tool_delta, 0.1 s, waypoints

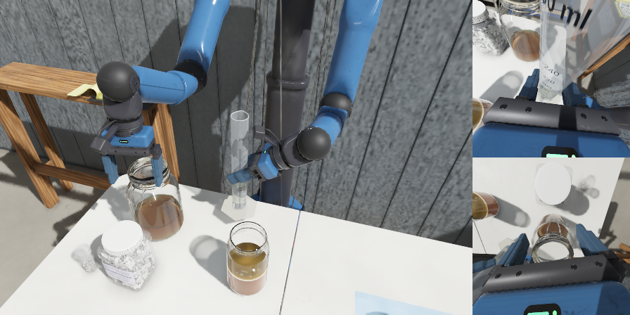R -226 476 534, -2 99 -11, -100 -1 7, 94. L 1 539 629, -78 58 24, 29 0 96, 45. Camera 710, 0 62 79, 100 0 0

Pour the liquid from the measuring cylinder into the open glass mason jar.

R500500500 L504500497501500500490
